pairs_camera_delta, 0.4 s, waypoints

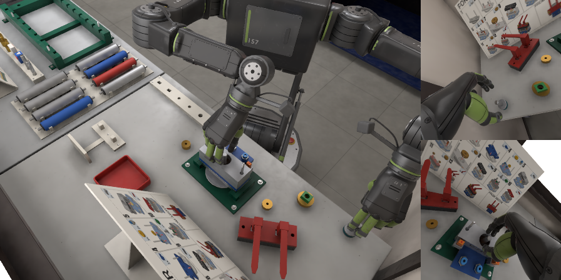R 36 34 779, -1 58 81, -71 57 -42, 27, tips 15 26 124, 23 67 126, 6 68 125, -10 40 66, -22 39 60. L 338 167 704, -1 57 82, 54 -69 49, 59, tips 15 -10 124, 24 -84 126, 7 -84 125, -10 -40 66, -21 -39 60. Base. Camera 757, 1 -58 -81

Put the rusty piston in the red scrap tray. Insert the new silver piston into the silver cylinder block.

R: position x=+1 y=+2 z=+3 grip=-1 thumb thumb_x=+0 thumb_y=+0 thumb_z=+0 index index_x=+0 index_y=+0 index_z=+0 middle middle_x=+0 middle_y=-1 middle_z=+0 little little_x=+0 little_y=+0 little_z=+0 | L: position x=+10 y=+14 z=+6 rotation rx=-0.3 ry=-1.1 rz=-1.1 grip=+1 thumb thumb_x=+0 thumb_y=+0 thumb_z=+0 index index_x=+0 index_y=-1 index_z=+0 middle middle_x=+0 middle_y=+1 middle_z=+0 ring ring_x=+0 ring_y=+0 ring_z=+0 little little_x=+0 little_y=+0 little_z=+0 | base forward=+0 left=+0 turn_left=+0.0
